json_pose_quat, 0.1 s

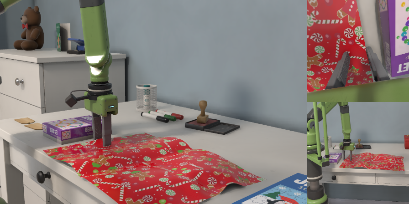R 327 90 3, 1 4 -100, -66 75 3, 43. Camera 549 -886 306, -8 98 -19, 100 8 0
{"arm": {"position": [0.327, 0.090, 0.003], "rotation": [0.012, -0.351, 0.936, 0.018], "gripper": 0.043}}

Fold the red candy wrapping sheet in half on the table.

{"arm": {"position": [0.330, 0.089, 0.005], "rotation": [-0.014, -0.348, 0.933, 0.084], "gripper": 0.039}}
